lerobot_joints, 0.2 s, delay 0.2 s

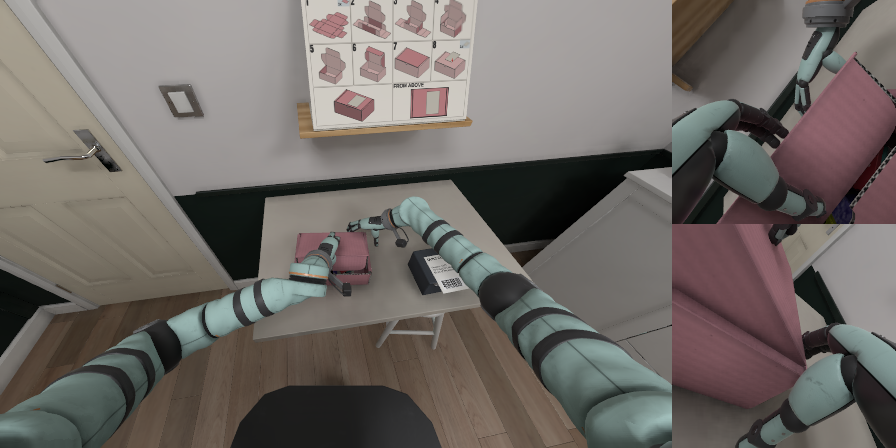R joints 52 24 -36 53 103 -64 -44, 594 -89 802, 6 16 -98, 34 92 18, 81, tips 13 -10 103, 18 88 104, 3 90 105. L joints 38 24 -55 109 16 -85 85, 488 8 862, 35 -8 -93, -91 21 -36, 63, tips 14 -1 105, 18 -77 105, 3 -76 105. Torso joints 266. Base. Head 0 42. Camera 129 -1 1391, 67 0 -74, 0 -100 0
{"right_j1.pos": 52.4, "right_j2.pos": 24.3, "right_j3.pos": -36.0, "right_j4.pos": 52.5, "right_j5.pos": 102.9, "right_j6.pos": -63.9, "right_j7.pos": -44.2, "right_grip.pos": 100, "right_thumb_x.pos": 12.7, "right_thumb_y.pos": -10.4, "right_thumb_z.pos": 103.3, "right_index_x.pos": 17.8, "right_index_y.pos": 88.4, "right_index_z.pos": 103.9, "right_middle_x.pos": 3.2, "right_middle_y.pos": 89.7, "right_middle_z.pos": 105.2, "left_j1.pos": 37.9, "left_j2.pos": 23.7, "left_j3.pos": -54.7, "left_j4.pos": 108.5, "left_j5.pos": 15.6, "left_j6.pos": -84.7, "left_j7.pos": 85.4, "left_grip.pos": 79, "left_thumb_x.pos": 13.6, "left_thumb_y.pos": -0.9, "left_thumb_z.pos": 105.0, "left_index_x.pos": 18.0, "left_index_y.pos": -77.3, "left_index_z.pos": 105.1, "left_middle_x.pos": 3.4, "left_middle_y.pos": -76.3, "left_middle_z.pos": 105.1, "t1.pos": 265.5, "forward.pos": 0.0, "left.pos": 0.0, "turn_left.pos": 0.0, "pan.pos": 0.0, "tilt.pos": 42.1}

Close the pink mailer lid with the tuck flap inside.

{"right_j1.pos": 52.3, "right_j2.pos": 24.3, "right_j3.pos": -36.0, "right_j4.pos": 52.7, "right_j5.pos": 102.8, "right_j6.pos": -63.8, "right_j7.pos": -44.2, "right_grip.pos": 100, "right_thumb_x.pos": 12.8, "right_thumb_y.pos": -10.3, "right_thumb_z.pos": 103.4, "right_index_x.pos": 18.0, "right_index_y.pos": 84.1, "right_index_z.pos": 104.9, "right_middle_x.pos": 3.2, "right_middle_y.pos": 89.9, "right_middle_z.pos": 105.2, "left_j1.pos": 37.1, "left_j2.pos": 24.0, "left_j3.pos": -55.6, "left_j4.pos": 108.4, "left_j5.pos": 12.6, "left_j6.pos": -82.9, "left_j7.pos": 86.0, "left_grip.pos": 63, "left_thumb_x.pos": 13.6, "left_thumb_y.pos": -2.0, "left_thumb_z.pos": 105.0, "left_index_x.pos": 17.0, "left_index_y.pos": -75.3, "left_index_z.pos": 106.1, "left_middle_x.pos": 4.3, "left_middle_y.pos": -76.7, "left_middle_z.pos": 105.1, "t1.pos": 265.5, "forward.pos": 0.0, "left.pos": 0.0, "turn_left.pos": 0.0, "pan.pos": 0.0, "tilt.pos": 42.2}
